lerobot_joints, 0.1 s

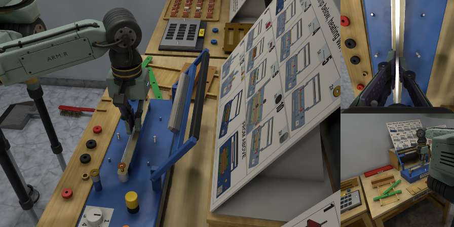R joints 89 102 -76 112 106 -98 -64, 599 -227 115, 0 -1 -100, 100 -1 0, 5. Torso joints 600. Base. Camera 793 -822 660, -13 76 -64, 99 14 -4
{"j1.pos": 89.3, "j2.pos": 102.3, "j3.pos": -76.3, "j4.pos": 112.4, "j5.pos": 106.5, "j6.pos": -97.9, "j7.pos": -63.9, "grip.pos": 4, "t1.pos": 600.0, "forward.pos": 0.0, "left.pos": 0.0, "turn_left.pos": 0.0}

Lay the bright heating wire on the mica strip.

{"j1.pos": 89.3, "j2.pos": 102.2, "j3.pos": -76.4, "j4.pos": 112.4, "j5.pos": 106.4, "j6.pos": -97.8, "j7.pos": -63.9, "grip.pos": 0, "t1.pos": 600.0, "forward.pos": 0.0, "left.pos": -0.1, "turn_left.pos": 0.0}
